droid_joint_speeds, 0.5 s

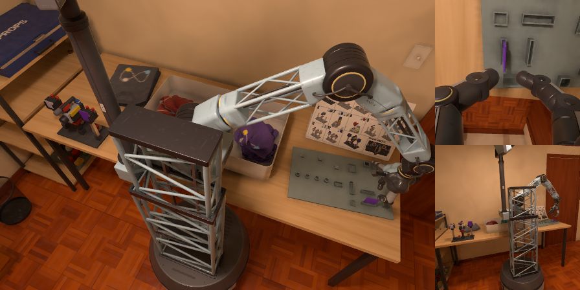R joints 75 52 -3 84 11 45 -92, 260 -744 139, 9 3 -100, 99 12 9, 22, tips 0 -23 175, 30 124 157, 0 22 178, -30 125 157. Torso joints 581. Base. Camera -507 -310 1181, 57 22 -79, 36 -93 0

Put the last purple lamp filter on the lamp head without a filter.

[0.01, 0.10, 0.02, -0.01, 0.00, -0.10, -0.01, 0.86, 0.000, 0.000, 0.000, 0.000, 0.000, 0.000, 0.000, 0.000, 0.000, 0.000, 0.000, 0.000, 0.000, 0.000, 0.000, 0.000]
